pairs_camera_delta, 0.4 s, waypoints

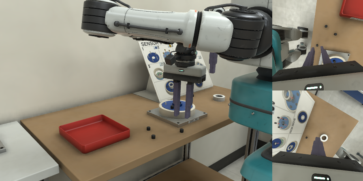R 360 -95 1238, 1 96 29, 84 15 -53, 0. L 155 76 885, 0 96 29, -84 -16 52, 27. Base. Camera 1236, 0 -96 -29

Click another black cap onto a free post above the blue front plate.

R: position x=+0 y=+0 z=+0 | L: position x=+1 y=+53 z=+14 rotation rx=-0.4 ry=-0.1 rz=+0.0 | base forward=+0 left=+0 turn_left=+0.0
